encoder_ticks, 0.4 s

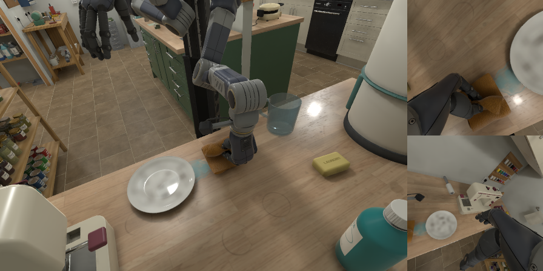R joints -65 82 41 78 -66 -98 0, 518 62 366, 0 0 -100, 100 0 0, 96, tips 15 -12 123, 21 106 124, 4 106 125, -13 107 122, -28 104 102. L joints -2 48 42 61 -28 -107 13, 497 304 35, -49 -51 -70, -49 -51 71, 4, tips 14 -28 126, 23 -46 124, 6 -48 124, -10 -42 56, -22 -42 51. Torso joints 700. Camera 917 421 487, -70 -31 -65, -33 94 -10
1312,2986,2509,2934,1294,932,2051,96,15,-12,123,21,106,124,4,106,125,-13,107,122,-28,104,102,2022,2591,2521,2747,1729,827,2190,4,14,-28,126,23,-46,124,6,-48,124,-10,-42,56,-22,-42,51,700

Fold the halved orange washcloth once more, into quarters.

1312,2986,2509,2934,1294,931,2051,96,15,-12,123,21,106,124,4,106,125,-13,107,122,-28,104,102,2025,2590,2523,2744,1729,830,2194,0,17,-52,119,22,-43,123,5,-45,123,-10,-42,57,-22,-42,52,700
